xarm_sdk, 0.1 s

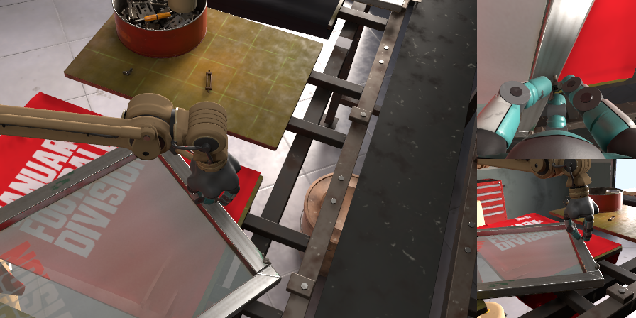R 780 -321 63, 10 -4 -99, 99 6 10, 14, tips 0 -18 120, 15 9 123, -15 8 122. Camera 542 -850 1001, 27 52 -81, 92 -39 6
arm.set_servo_cartesian([780.2, -321.2, 63.0, 174.5, 2.6, 93.1])
arm.set_gripper_position(89)
arm.move_thumb(0.0, -17.7, 119.7)
arm.move_index(15.0, 8.6, 122.7)
arm.move_middle(-14.7, 8.5, 122.5)

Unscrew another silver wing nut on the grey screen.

arm.set_servo_cartesian([779.7, -321.5, 62.4, 176.3, 5.2, 121.2])
arm.set_gripper_position(74)
arm.move_thumb(0.0, -18.2, 120.5)
arm.move_index(14.0, 7.7, 121.7)
arm.move_middle(-12.7, 7.5, 121.5)
